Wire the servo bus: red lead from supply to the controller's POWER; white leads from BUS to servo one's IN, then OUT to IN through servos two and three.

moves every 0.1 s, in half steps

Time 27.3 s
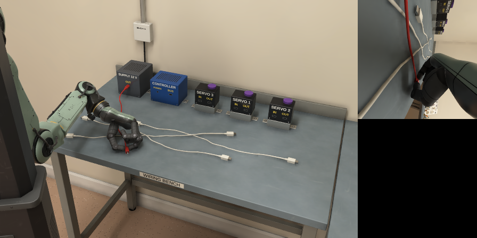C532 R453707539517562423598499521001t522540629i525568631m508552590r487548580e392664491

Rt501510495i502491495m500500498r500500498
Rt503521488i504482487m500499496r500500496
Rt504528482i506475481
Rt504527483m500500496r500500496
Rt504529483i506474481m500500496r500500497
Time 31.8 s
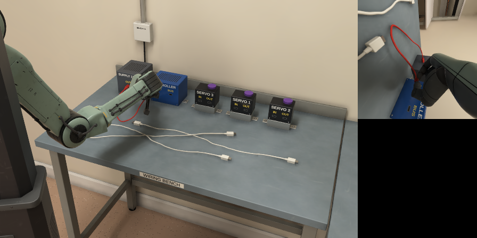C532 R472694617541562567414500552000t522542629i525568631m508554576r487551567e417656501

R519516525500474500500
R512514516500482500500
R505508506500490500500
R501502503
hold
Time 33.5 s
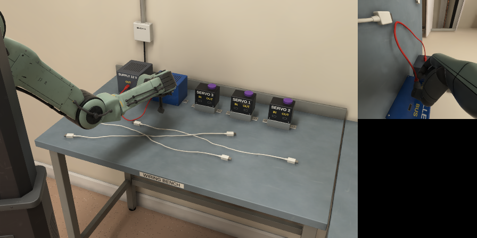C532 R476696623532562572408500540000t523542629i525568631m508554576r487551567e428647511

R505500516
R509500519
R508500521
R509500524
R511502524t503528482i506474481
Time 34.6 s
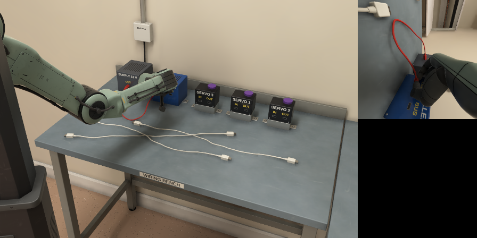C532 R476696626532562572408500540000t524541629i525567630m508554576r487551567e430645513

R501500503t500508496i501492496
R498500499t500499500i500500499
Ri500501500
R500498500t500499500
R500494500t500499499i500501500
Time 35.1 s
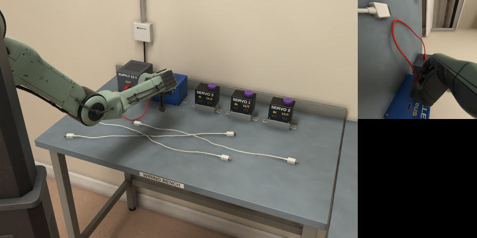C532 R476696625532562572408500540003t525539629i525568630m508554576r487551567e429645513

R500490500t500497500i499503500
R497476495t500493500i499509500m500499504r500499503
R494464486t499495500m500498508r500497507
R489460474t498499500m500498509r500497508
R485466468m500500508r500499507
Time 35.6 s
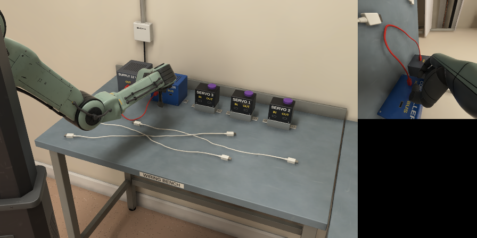C532 R475689622532562572408500540012t524534629i524577630m508551583r487549574e427648509

R489478480m500501505r500500505
Rm500501504
Rr500500502
hold
hold
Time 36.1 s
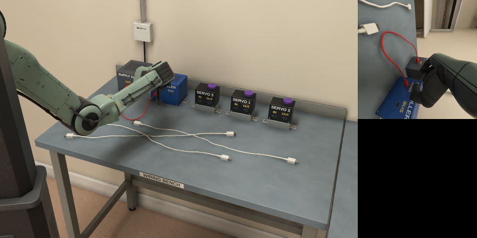C532 R474686620532562572408500540011t523535629i524578630m508552589r487549579e425650507

R499500497
R494500494497504501500t500496500i499504500
R483504486490510505500t500495500i499505500
R469506478485516508500
R460506469482522509500
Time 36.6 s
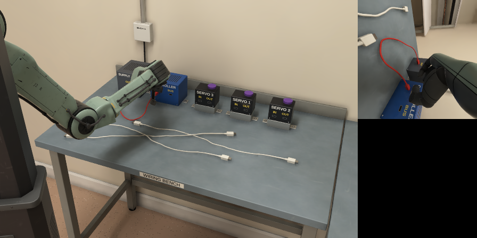C532 R470687617534567565412500547018t523531629i523582630m508552590r487549579e421653505

R454506465479524512500
R454506465479526514500
R454506465479526514500
R455504463480524517500
R455502463480524517500
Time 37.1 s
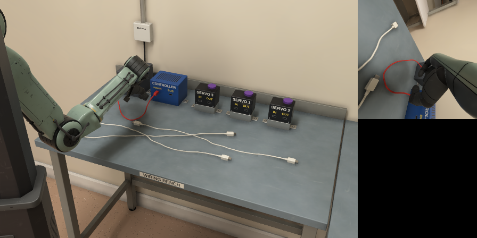C532 R458689606537583542425500566018t523530629i523582630m508552590r487549579e411659498

R457502464482526517500
R454502465483526520500
R454500465483524520500
R457500464483524520500
R457500464485524522500
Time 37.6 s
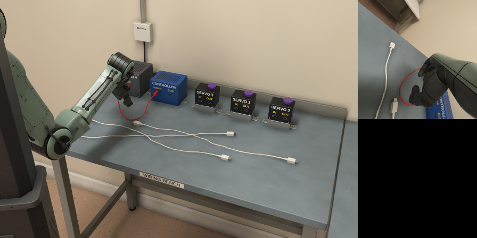C532 R445690594529594520444500583018t523530629i523582630m508552590r487549579e404662493

R457500464487526523500
R455500463487526521500
R455502463489524522500
R457504464490524524500
R457506462490524524500
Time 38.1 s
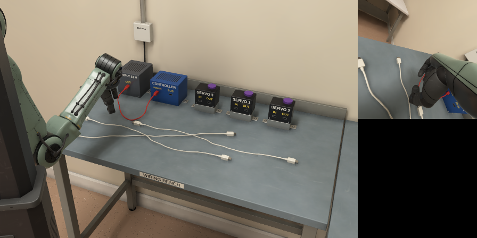C532 R432691583510599504466499594018t523530629i523582630m508552590r487549579e399665487

R456506461490524524500
R456506461492526525500
R455508463494526525500
R456514461496524526500
R457516462498524527500
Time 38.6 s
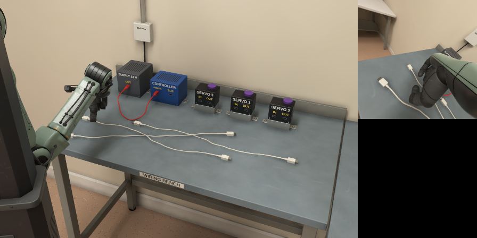C532 R418693572487599499489500599018t523530629i523582630m508552590r487549579e392667476

R457520462499524525500
R457528462499524525500
R464530468500520521500
R477528480500514513500
R488520490502508507500
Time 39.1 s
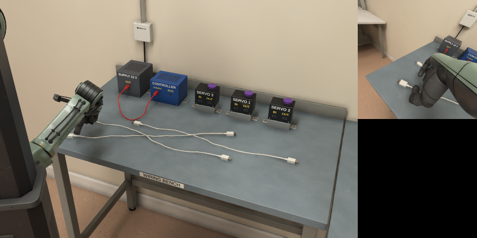C532 R408700564468595503509500600018t523530629i523582630m508552590r487549579e383668462

R495512496501502504500
hold
hold
hold
hold
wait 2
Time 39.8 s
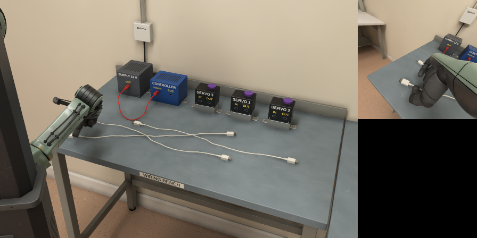C532 R407701563466594504510500599018t523530629i523582630m508552590r487549579e382668461

R485510502t500501500i500499500
R472518502t500505499i501495499m500500498r500500499
R468526503t500501500i500499500m499500500r500500501
R470528503501500498500t500504499i501496499m500500499r500500499
R482526503t500499501i500501501m500500501r500500501
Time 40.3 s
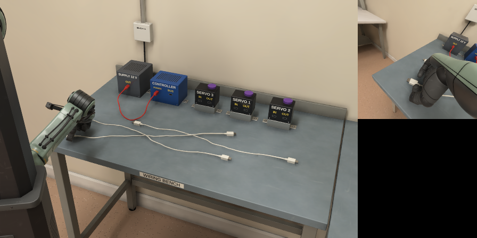C532 R400707564467594503510500600013t523534628i523579630m508552589r487549579e381667457

R496520501
R500510500
hold
R500500500
Rt500502500i500498500
Rt499505500i500495500
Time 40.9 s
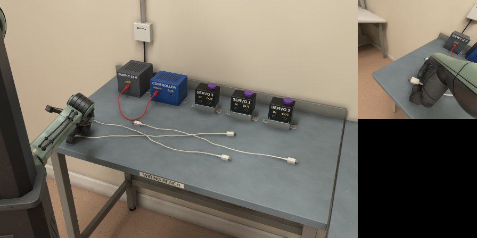C532 R400709564466594503510500599014t523533629i523579631m508552589r487549580e381667456

Rt500505500
Ri501495500
Ri501495500
Rt500501500i501495500
Rt500502500i501495500
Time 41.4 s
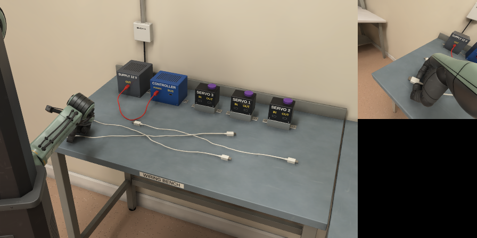C532 R400709564467594503510500599006t522538629i524572631m508552589r487549580e381667456

Rt500498499i500499499
Rt501509495i502490494m500500498r500500498
Rt502520489i503481488m500500496r500500496
Rt504528484i505475483
Rm500500496r500500496
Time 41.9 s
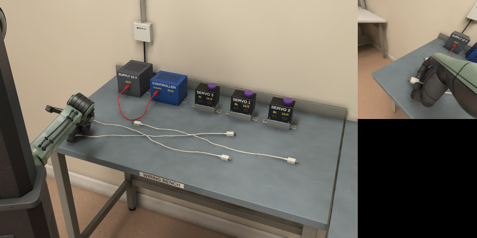C532 R400709564467594503510500599003t522539628i526570630m508552586r487549576e381667456

Rt504528484i504473482m500500496r500500497
Ri505473481m500500496r500500497
Rm500500496r500501497
R502498501m500500496r500501497
R513482500500506500500
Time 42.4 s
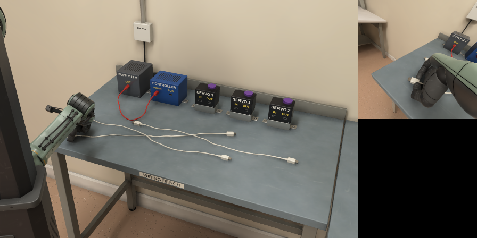C532 R400709564466594504511500599003t522539629i525570631m508553579r487550571e381667457

R530464499500514500500m500501497r500501497
R549462498500524500500
R565466501500532500500
R571476501500536500500i506473480m500501499r500501498
R571482499500536500500
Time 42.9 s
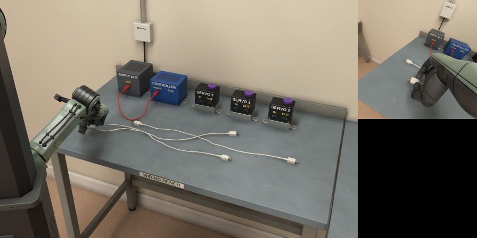C532 R416700565468594513537500593004t522539629i524570631m508554576r486551568e380667458

R571486499500536500500
R571486499500536500500
R571486499501536498500
R571486501501536498500
R571488501501536498500
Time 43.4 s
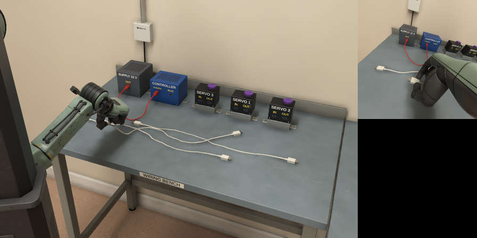C532 R436696565474594523566500575004t522539629i524570631m508554576r486551567e382668461

R571490501499536497500
R571492501499536497500
R571492501500536500500
R568494504500536500500
R566496510499536497500
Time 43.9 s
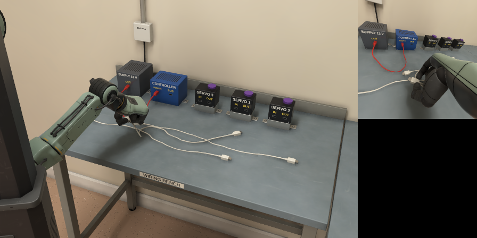C532 R456694566483594531587500549004t522539629i524570631m508554576r486551567e387668467

R562498517499536497500
R557498526501536498500
R553498539501534498500
R548500546499534497500
R545500552499536497500
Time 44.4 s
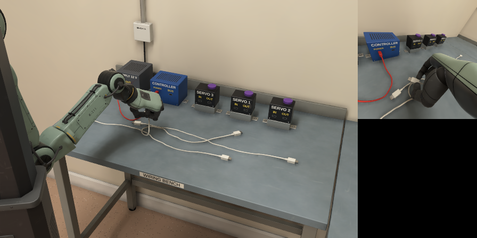C532 R472693575494594534599500517004t522539629i524570631m508554576r486551567e395667478

R541500557501536498500
R535500561501536498500
R533502563500536500500
R530504564498536499500
R526506565499534497500
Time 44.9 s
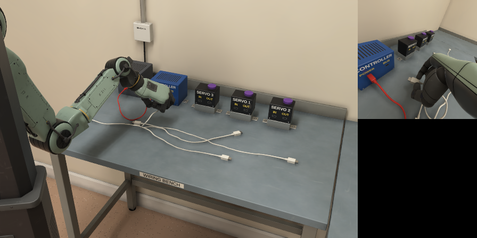C532 R482694592507594534598499483004t522539629i524570631m508554576r486551567e405661498

R519508567501534498500
R517510568500534500500
R514510563500532500500
R511510552501528498500
R507510538501520498500
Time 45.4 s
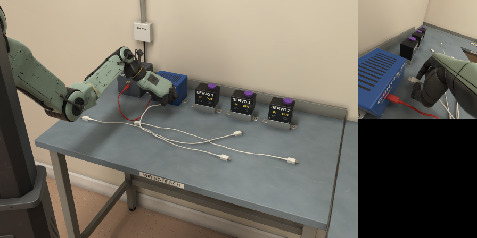C532 R487697608517594531589499455004t522539629i524570631m508554576r486551567e411648521

R505508525500512500500
R501504511500506500500
R501500504
hold
hold
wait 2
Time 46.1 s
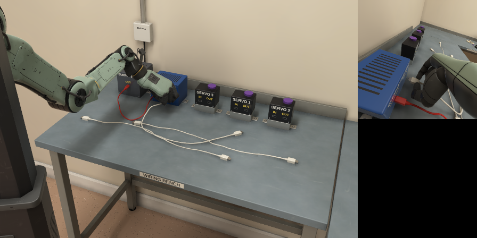C532 R487698611519594530587498451004t522539629i524570631m508554576r486551567e413643527

hold
R503498503500496500500
R506496508497492501500
R505498510
R503500509500498500500
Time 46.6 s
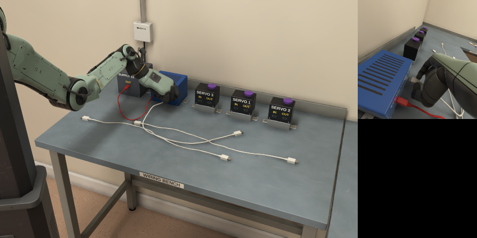C532 R488698612517594530589498454004t522539629i524570631m508554576r486551567e414642528

R503500509
R503498511
R503500511500502500500
R503498511500506500500
R503498516500510500500
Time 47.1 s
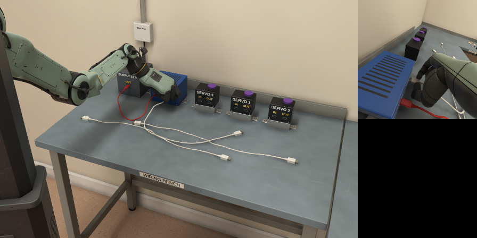C532 R489698614518594529587498451004t521540629i524570631m508554576r486551567e415639531

R504498522500512500500
R503498524500510500500
R505498525503506499500t508527484i507472479
R506500523
R503498518500500500500t507527483
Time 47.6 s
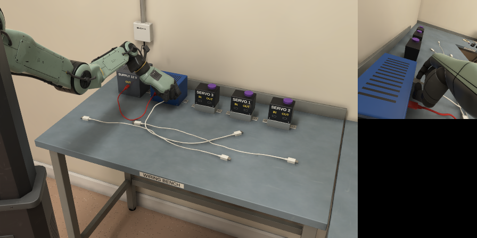C532 R490698616520594528584498445003t519540628i524570632m508554576r486551567e416633536

hold
hold
R500500513500496500500
R498500506500492500500t506521489i505478486
R497500503500490500500t502507497i502491496
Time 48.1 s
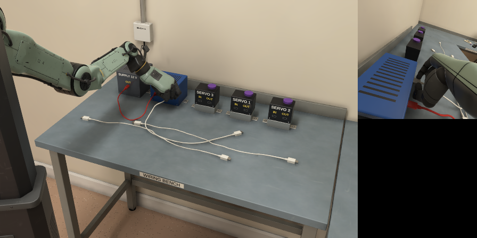C532 R490698617519594528585498448003t518541628i524571632m508554576r486551567e416634535

R496500501500492500500t500499500i500499500
R496498501i500501500
hold
R497496501t500498499i500500499
R497490501t500496500i500502499
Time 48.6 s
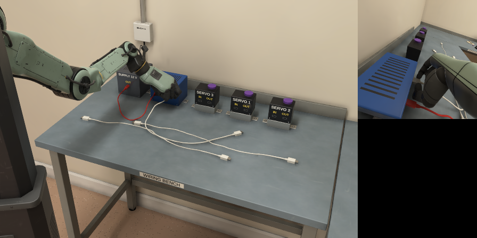C532 R489697617518594529587498450006t518539627i524574633m508554576r486551567e415636534

R495476494t501493500i499506498m500499504r500499504
R493464487t502494501i499508498m500498508r500497507
R491460476t503497501i500505499m500498509r500498509
R487466469t503500501i500501500m500500507r500499507
R491480476i500499500m500500505r500500505
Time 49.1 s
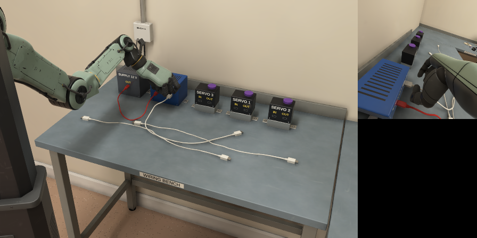C532 R487688611519594529587498450014t522533629i523580631m508552586r487549577e413642528

Rm500500504
Ri500499500r500500502
hold
hold
B493500495
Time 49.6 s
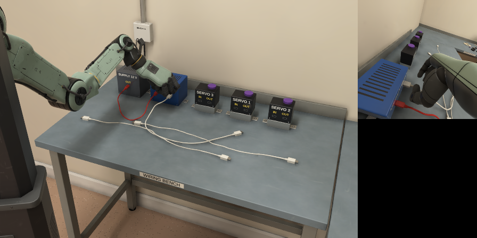C532 R487688611519594529587498450013t522533629i523579631m508552589r487549580e413643528

B482500486
B470501476
R505494491 B460501468
B452502463
B448502459
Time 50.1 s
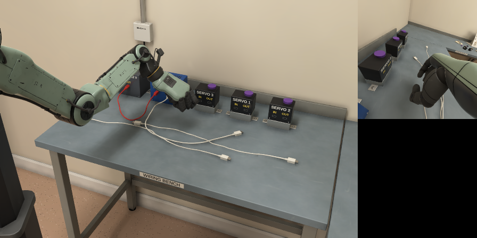C532 R507688578522594526580498441013t522533629i523579631m508552589r487549580e422642507

B446502459
B447502460
B452502463
B460501469
B470501478
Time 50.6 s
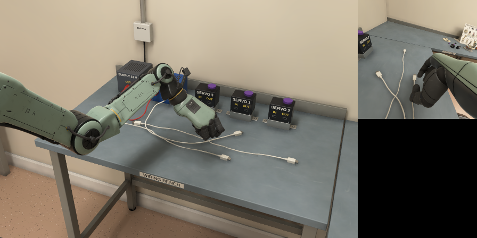C532 R524687534525594524572499430013t522533629i523579631m508552589r487549580e431643474

B482500486
R498504508 B495500494
B507500493
B518500485
B528500474
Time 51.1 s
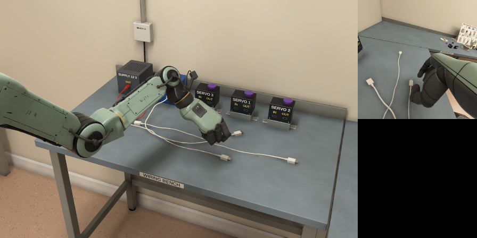C532 R530688531526594523569498427013t522533629i523579631m508552589r487549580e434643472

B537499465
R502502501 B545498458
B551498454
R502502501 B555498451
B558497448
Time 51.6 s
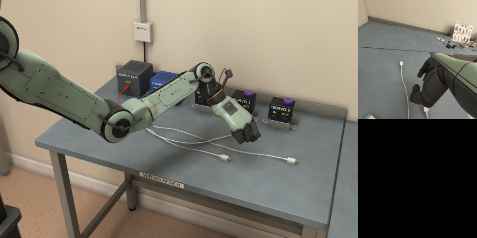C532 R557688530530594517555498417013t522533629i523579631m508552589r487549580e451643487

B558497448
R503500499 B556497451
B552498454
B547498459
B539498465
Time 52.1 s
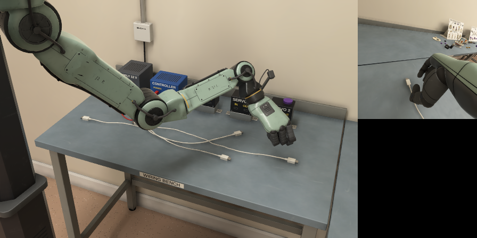C532 R586688525532594512539498408013t522533629i523579631m508552589r487549580e474642503

B531499473
R496498499 B521499483
R495498503 B510500492
hold
hold
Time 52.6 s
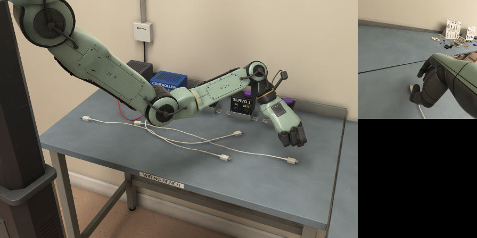C532 R592688524533594510535498406013t522533629i523579631m508552589r487549580e482642507

hold
hold
R502502501
hold
hold
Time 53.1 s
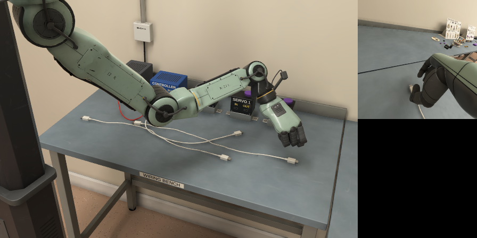C532 R592688524533594510535498406013t522533629i523579631m508552589r487549580e482643507

hold
hold
R483506514500492500500t500499500i500501500
R461512530500484500500t500497500i500503500
R443512543500478500500
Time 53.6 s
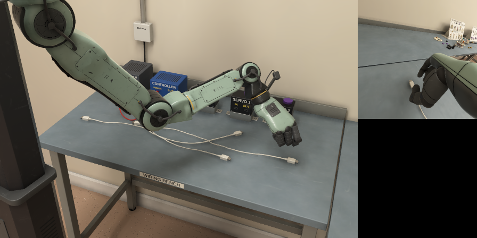C532 R587690528532594513542498409016t522532629i523581631m508552589r487549580e478646506

R434508551502474501500
R429506553502470501500t500499500
R428504555500470500500
R428506555499470502500
R431506554501470503500
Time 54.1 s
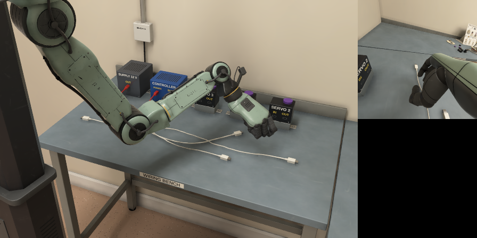C532 R567691544526594521566499425018t522530629i523582631m508552589r487549580e461656504

R431512554502470501500
R433520553502472501500
R441530547501476503500
R453538536501480503500
R472536523502486501500
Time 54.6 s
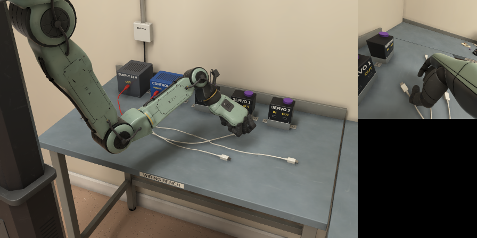C532 R551698556520594527581500442018t522530629i523582631m508552589r487549580e449661500

R486528512
R494516505
R497506501
hold
R500500500500498500500
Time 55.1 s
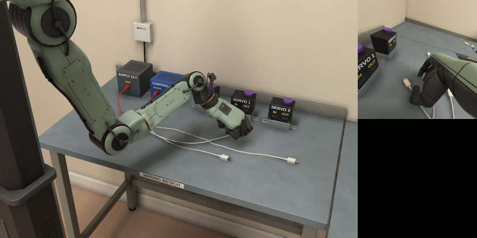C532 R550701557520594528582500443018t522530629i523582631m508552589r487549580e447662499

hold
hold
hold
R501502503500510500500t500501499i500498499
R502504507500520500500t501506498i501494498m500500498r500500498
R503508511500526500500t500501500i500498500m500501500r500499500
